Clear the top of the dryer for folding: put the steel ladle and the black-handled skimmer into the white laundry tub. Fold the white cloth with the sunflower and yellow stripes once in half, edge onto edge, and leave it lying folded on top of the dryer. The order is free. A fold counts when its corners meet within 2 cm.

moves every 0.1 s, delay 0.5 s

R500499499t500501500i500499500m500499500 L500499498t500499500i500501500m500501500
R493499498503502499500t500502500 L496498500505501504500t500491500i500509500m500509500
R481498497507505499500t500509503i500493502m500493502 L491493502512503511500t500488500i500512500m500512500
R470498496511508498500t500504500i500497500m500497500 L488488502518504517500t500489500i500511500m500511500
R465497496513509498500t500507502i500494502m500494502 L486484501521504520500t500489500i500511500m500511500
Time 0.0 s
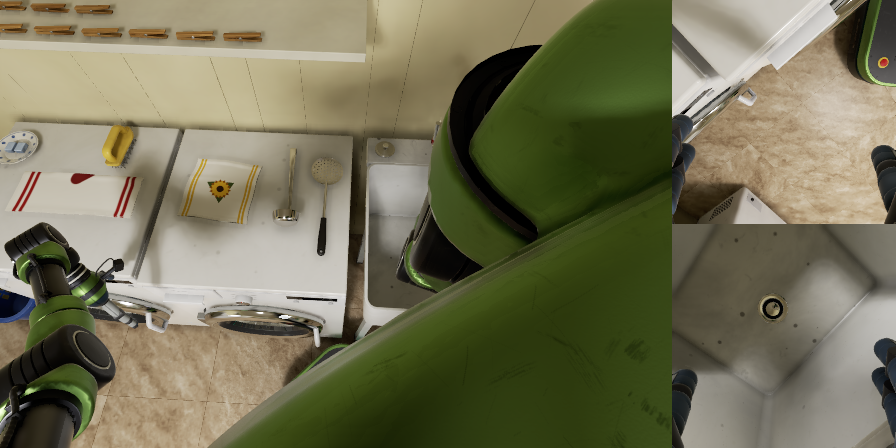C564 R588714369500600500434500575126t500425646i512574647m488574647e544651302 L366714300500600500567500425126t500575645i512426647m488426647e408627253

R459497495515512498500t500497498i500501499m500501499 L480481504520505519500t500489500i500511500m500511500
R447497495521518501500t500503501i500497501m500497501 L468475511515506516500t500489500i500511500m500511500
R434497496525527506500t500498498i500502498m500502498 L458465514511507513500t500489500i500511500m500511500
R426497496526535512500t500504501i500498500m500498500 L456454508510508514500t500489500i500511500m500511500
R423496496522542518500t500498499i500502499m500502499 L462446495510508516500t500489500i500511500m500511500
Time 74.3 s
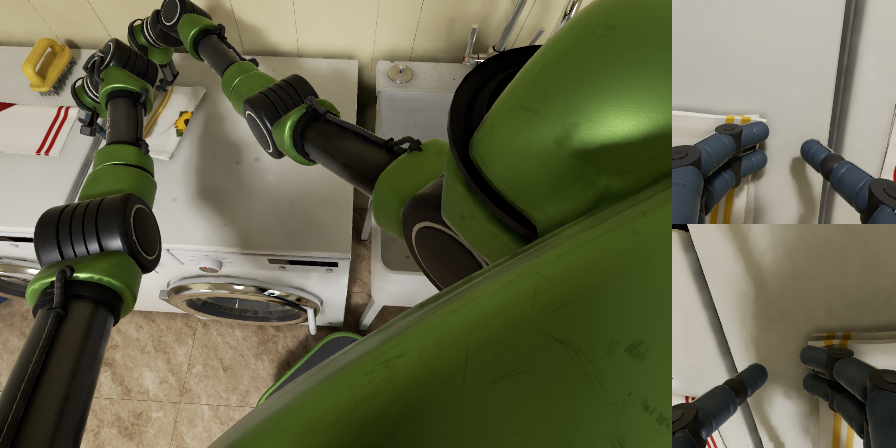C564 R389651421457590510587544479024t500479645i512520646m488521647e482602343 L378652377470595504406470512023t500521646i512481647m488481646e432595288

hold
hold
R502497497
R503497496 Lm500499501
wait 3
R501487497 L500487497
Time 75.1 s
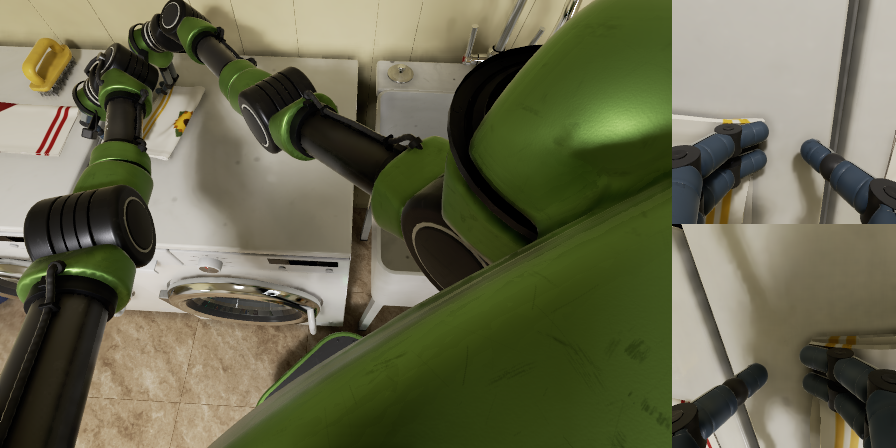C564 R388653421457590511587544479024t500479645i512520646m488521647e481599344 L378654377470595504405470512024t500521646i512480646m488480646e432593289

R502475498 L501476496
R505464499 L504464494
R510459501 L508460491
R517457503 L514458487m500500499
R524457506 L520457482
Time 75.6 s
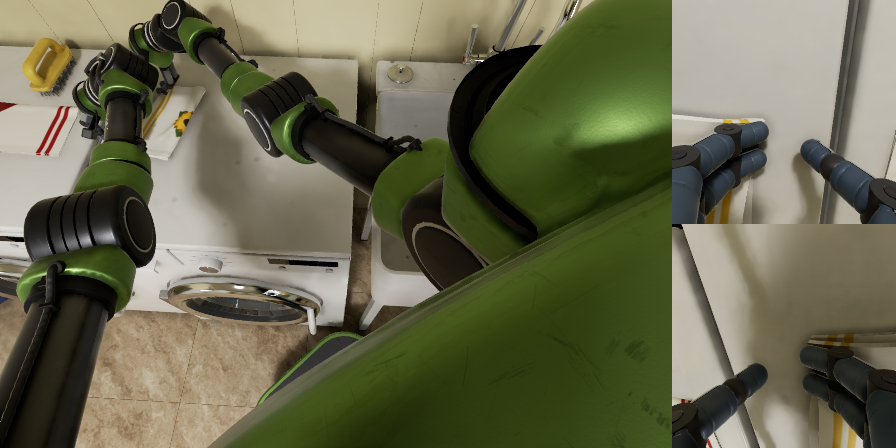C564 R389652421457590511587544479024t500479645i512520646m488521647e482601343 L378654377470595504405470512024t500521646i512480646m488480647e432593289

R528457508 L524457480
R528459509 L523459480
R520470506 L516471486
R510484502 L508485491
L502495496
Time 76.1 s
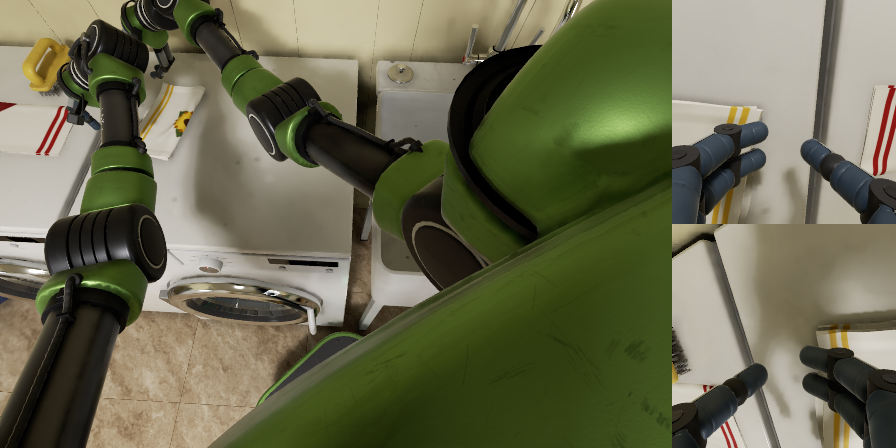C564 R392639422457590511587545479024t500479645i512520646m488521647e484603343 L380641375470595504406470512024t500521646i512480646m488480647e433600286

hold
hold
hold
hold
hold
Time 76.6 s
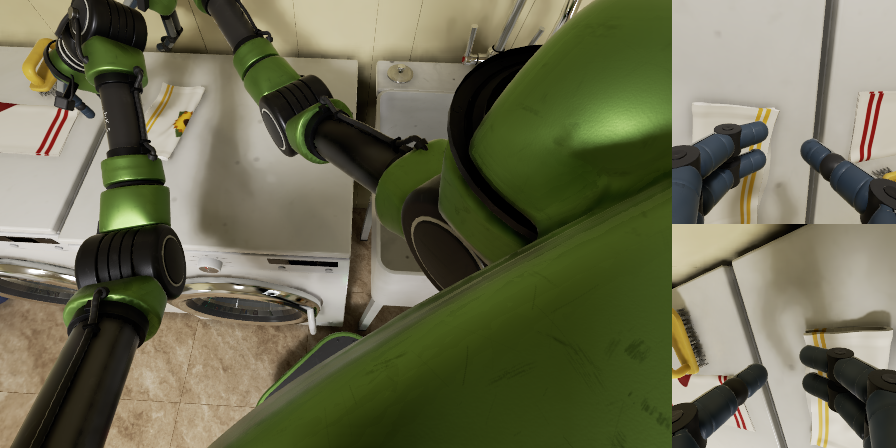C564 R401625425457590511587545479024t500479645i512520646m488521647e487604346 L388627369470595504406469512024t500521646i512480646m488480646e437607284

R500499499 L500499499
hold
hold
hold
hold
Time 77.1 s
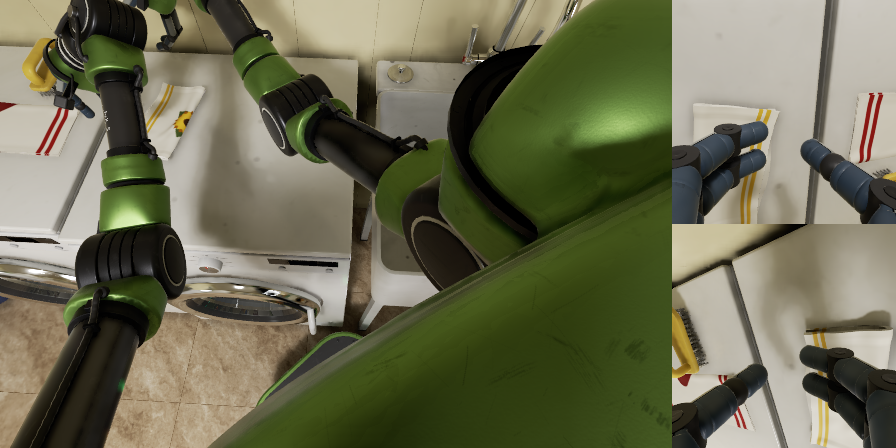C564 R401625425457590511587544479024t500479645i512520646m488521647e488604346 L388626369470595504406470512024t500521646i512480646m488480646e437607284

hold
L500499499
hold
hold
hold
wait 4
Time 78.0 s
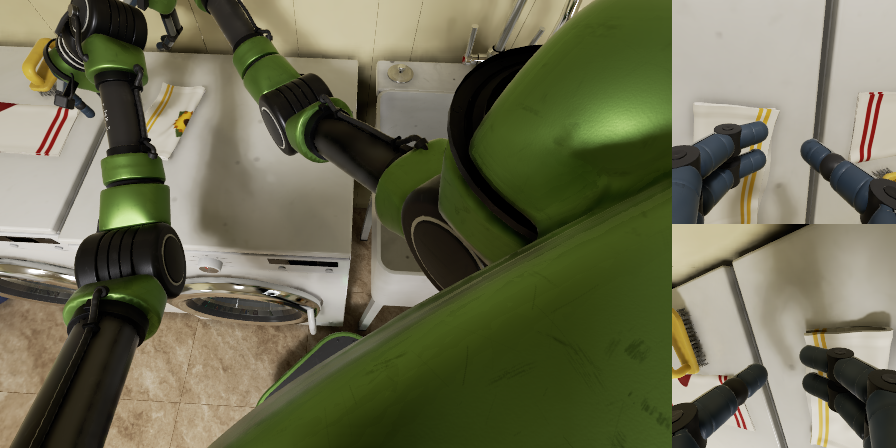C564 R401625425457590511587544479024t500479645i512520646m488521647e488604346 L388626369470595504406470512024t500521646i512480646m488480646e437606284

L500499498
hold
hold
hold
hold
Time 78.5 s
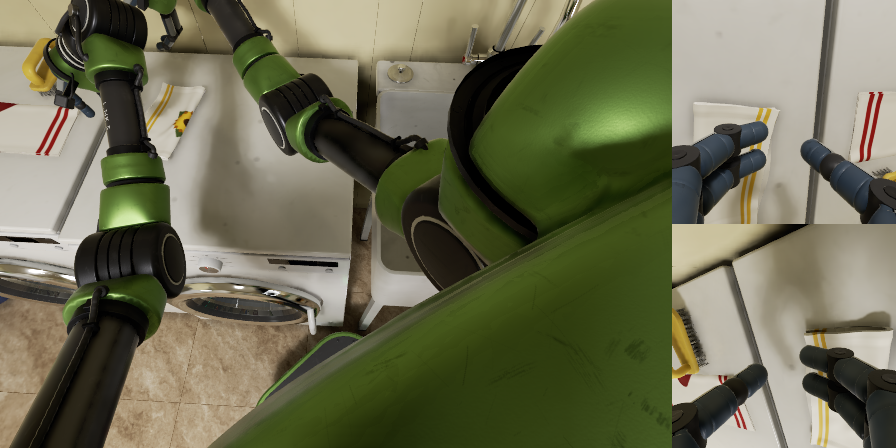C564 R401625425457590511587544479024t500479645i512520646m488521647e488604346 L388626369470595504406470512024t500521646i512480646m488480646e437606284

hold
hold
hold
hold
hold
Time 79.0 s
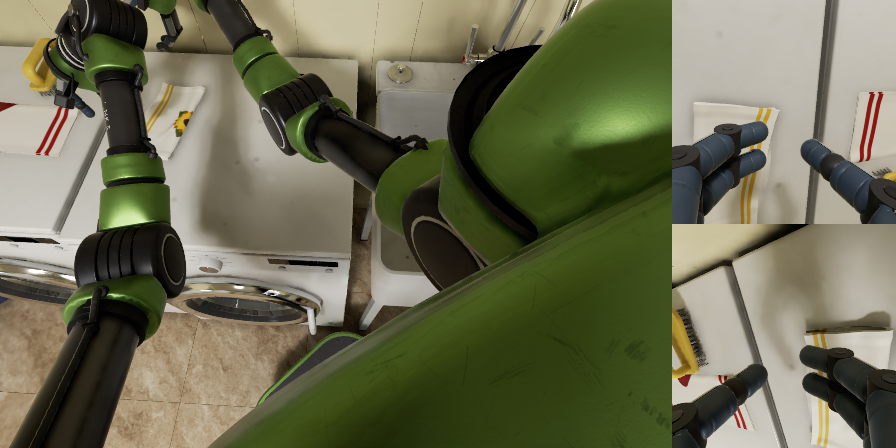C564 R401625425457590511587544479024t500479645i512520646m488521647e488604346 L388626369470595504406470512024t500521646i512480646m488480646e437606284

done
